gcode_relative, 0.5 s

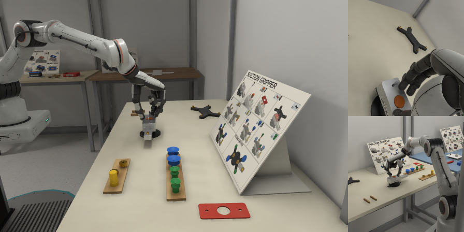R 731 -281 944, 2 1 -100, 83 56 2, 40, tips 21 34 177, 34 95 178, 8 96 178, -14 58 93, -30 55 85. Base. Camera 696 -1262 1253, 13 94 -31, 99 -15 -2

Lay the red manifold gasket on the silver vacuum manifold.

G91 G1 X-0.3 Y0.6 Z31.8 A0.0 B0.0 C0.0 S36.2
M100 (thumb) -0.4 2.6 0.1
